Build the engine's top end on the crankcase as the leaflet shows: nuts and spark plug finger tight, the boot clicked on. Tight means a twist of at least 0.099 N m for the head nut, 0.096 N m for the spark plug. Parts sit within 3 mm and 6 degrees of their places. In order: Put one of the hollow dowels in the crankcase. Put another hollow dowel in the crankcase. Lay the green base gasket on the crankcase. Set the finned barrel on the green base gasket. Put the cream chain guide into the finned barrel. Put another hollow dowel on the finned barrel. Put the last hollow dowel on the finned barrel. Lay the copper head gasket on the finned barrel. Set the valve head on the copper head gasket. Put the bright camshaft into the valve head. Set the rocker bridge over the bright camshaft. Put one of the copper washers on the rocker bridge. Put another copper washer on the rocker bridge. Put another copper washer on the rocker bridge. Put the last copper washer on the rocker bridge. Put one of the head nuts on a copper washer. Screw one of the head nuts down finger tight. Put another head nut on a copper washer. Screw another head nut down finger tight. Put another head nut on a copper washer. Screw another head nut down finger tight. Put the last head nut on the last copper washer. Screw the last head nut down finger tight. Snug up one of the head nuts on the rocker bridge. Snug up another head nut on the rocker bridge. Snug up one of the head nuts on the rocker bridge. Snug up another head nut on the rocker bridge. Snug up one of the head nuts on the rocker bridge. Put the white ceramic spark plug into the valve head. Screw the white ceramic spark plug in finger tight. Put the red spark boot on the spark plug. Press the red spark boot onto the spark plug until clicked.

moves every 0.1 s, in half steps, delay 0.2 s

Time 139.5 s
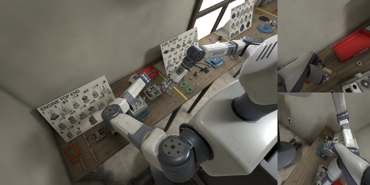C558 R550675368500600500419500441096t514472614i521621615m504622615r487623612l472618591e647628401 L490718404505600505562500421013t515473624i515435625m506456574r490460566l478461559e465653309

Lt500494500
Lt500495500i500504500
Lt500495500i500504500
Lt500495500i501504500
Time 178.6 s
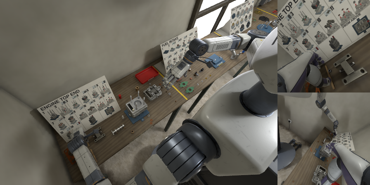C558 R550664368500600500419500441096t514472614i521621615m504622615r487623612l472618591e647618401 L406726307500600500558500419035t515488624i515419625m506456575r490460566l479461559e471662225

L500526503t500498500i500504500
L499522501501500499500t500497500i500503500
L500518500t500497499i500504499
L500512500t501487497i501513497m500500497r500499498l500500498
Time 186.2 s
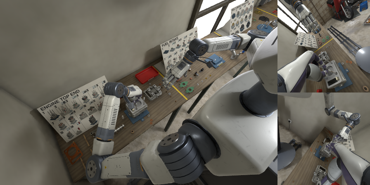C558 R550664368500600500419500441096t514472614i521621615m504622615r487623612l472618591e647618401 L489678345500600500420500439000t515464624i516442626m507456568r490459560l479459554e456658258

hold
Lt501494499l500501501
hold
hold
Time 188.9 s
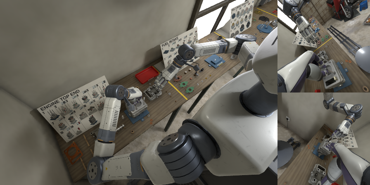C558 R538679374500600500419500441096t514472614i521621615m504622615r487623612l472618591e638626403 L490683345500600500420500439000t515464625i516442626m507456568r490459560l479460555e457659256

R444580534e443534499 L499516501
R447580531 L501514499
R451580527 L500512497
R457580522 L500512497
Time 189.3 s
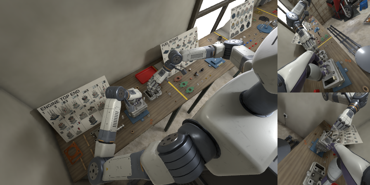C558 R529693380500600500419500441096t514472614i521621615m504622615r487623612l472618591e627633403 L489686345500600500420500439000t515464625i516442626m507456568r490459560l479460555e458660256

R467574512 L499512499
R476564507 L500510500
R484548501 L501510501
R490536498 L501508501
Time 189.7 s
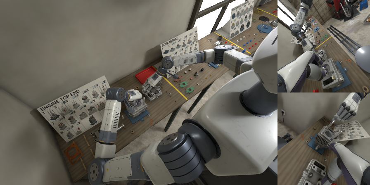C558 R520708384500600500419500441096t514472614i521621615m504622615r487623612l472618591e617641400 L489688345500600500420500439000t516464625i516442626m507456568r490459560l479460555e458660255

R493522498
R494514497 L499502501
R497508500 L500502500
hold
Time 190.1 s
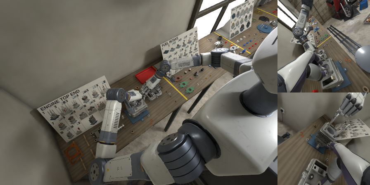C558 R518716384500600500419500441096t514472614i521621615m504622615r487623612l472618591e614645399 L490689345500600500420500439000t516464625i516442626m507456568r490459560l479460555e459661255

R499502501
hold
R500500500
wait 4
R497500500
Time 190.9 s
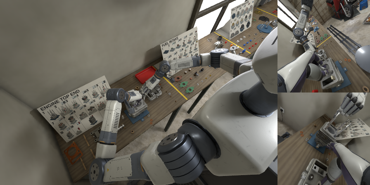C558 R518716384500600500419500441096t514472614i521621615m504622615r487623612l472618591e613645398 L490690345500600500420500439000t516464625i516442626m507456568r490459560l479460555e459661255

hold
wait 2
Lt500495499i501505499
Lt500498500i500502500
Lt500501500i500499500
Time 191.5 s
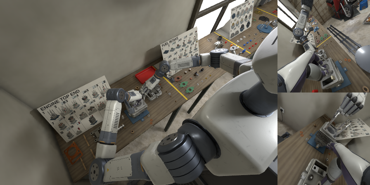C558 R517716384500600500419500441096t514472614i521621615m504622615r487623612l472618591e613645398 L490690345500600500420500439000t516464625i516442626m507456568r490459560l479460555e459661255

Lt500503500i499497500
Lt500505499i499495499
Lt500511499i499490499m500500502r500500502l500500502
Lt500508499i500493499r500501503l500501503
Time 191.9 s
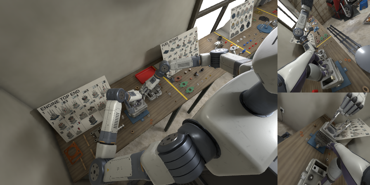C558 R517716384500600500419500441096t514472614i521621615m504622615r487623612l472618591e613645398 L490690345500600500420500439002t515465625i515440626m507456568r490459560l479460555e459661255

Li500497500m499499503l500501504
Lt500501500m500500502r500501503l500500502
Lm500500502l500500502
Lm500500502
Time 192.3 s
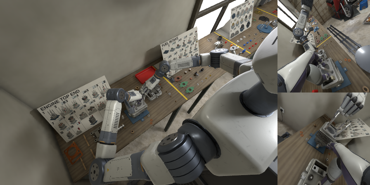C558 R517716384500600500419500441096t514472614i521621615m504622615r487623612l472618591e613645398 L490690345500600500420500439015t515474624i515432625m506456570r490460563l479461558e459661255

Lt500499500m500500502r500499501
Lm500500502
hold
L500496500m500500501
R497502497 L500486500500496500500
R497502491 L500472500500492500500
R495500486 L500460500500488500500e497498506
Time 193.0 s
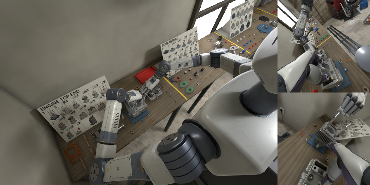C558 R517716384500600500419500441096t514472614i521621615m504622615r487623612l472618591e613645398 L490690345500600500420500439014t515474624i515433625m507456573r491459566l479461560e459661255

R495500483 L499450499500484500500
R496500484 L494444494500478500500
R497500489e497496503 L483448488500470500500
Re497494503 L474462481500464500500
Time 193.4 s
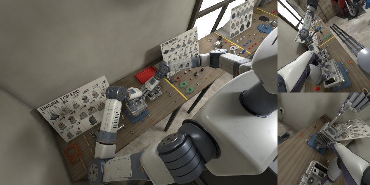C558 R516717382500600500419500441096t514472614i521621615m504622615r487623612l472618591e612646398 L490682345500600500426500433014t515474624i515433625m507456574r491459566l479461560e458660255

R496498496 L464478474500460500500
L458490468500458500500
R499500496 L454498466499458499500
L454502469499458499500
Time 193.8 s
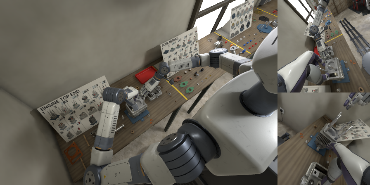C558 R516717381500600500419500441096t514472614i521621615m504622615r487623612l472618591e612645398 L484675341500600500444500417014t515474624i515433625m507456574r491459566l478461560e456657249

R499502499 L453504471500458500500
L454504469499458501500
L455504468499458501500
L455502468500456500500e512486449
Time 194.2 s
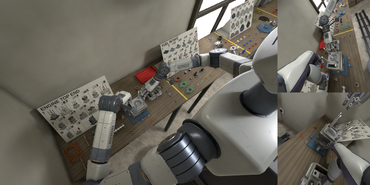C558 R516717380500600500419500441096t514472614i521621615m504621615r487623612l472618591e612645398 L475675335501600500469500405014t515474624i515433625m507456574r491459566l478461560e456653237

L458502468500458500500e515490452
L458504468500458500500
L458506471500458500500
L454508469500458500500
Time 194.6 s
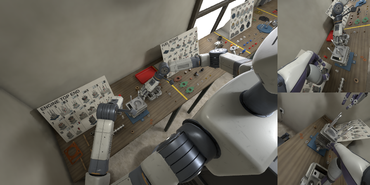C558 R516717380500600500419500441096t514472614i521621615m504621615r487623612l472618591e612645398 L468675330501600500494500400014t515474624i515433625m507456574r491459566l478461560e458650227

L453510471499458501500
L454514472497458500500
L454516475499456499500
L451518475499458499500
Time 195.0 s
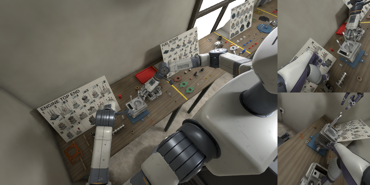C558 R516717380500600500419500441096t514472614i521621615m504621615r487623612l472618591e612645398 L459677323501600500525500403014t515474624i515433625m507456574r491459566l478461560e461649220

L450520473500458500500
L451522475499458499500
L452526473499456499500
L454524475499458499500
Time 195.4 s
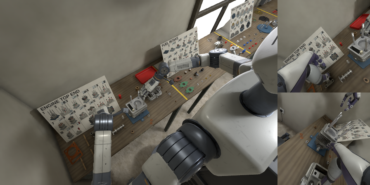C558 R516717380500600500419500441096t514472614i521621615m504622615r487623612l472618591e612645398 L449681318502600500551499414014t515474624i515433625m507456574r491459566l478461560e466651217

L454528475499458499500
L452528476499458499500
L452532476500458497500
L452534476500458497500
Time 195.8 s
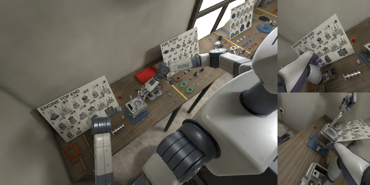C558 R516717380500600500419500441096t514472614i521621615m504622615r487623612l472618591e611645398 L442685314503600500570498429014t515474624i515433625m507456574r491459566l478461560e470655216

L451536475500456497500
L452536476499458499500
L452536476499458499500
L452536476499458496500
